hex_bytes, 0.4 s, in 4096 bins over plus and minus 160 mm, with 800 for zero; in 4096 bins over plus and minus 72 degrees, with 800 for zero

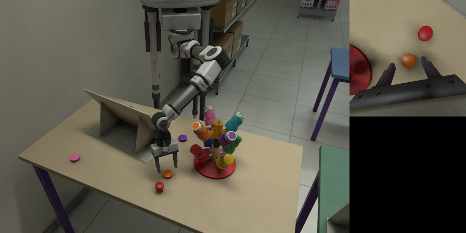R -47 870 804, 9 97 -24, -93 0 -36, 68. Base. Camera 926, -1 59 81, 100 2 0

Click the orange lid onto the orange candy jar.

7A57FF97C8008008005FB800800800
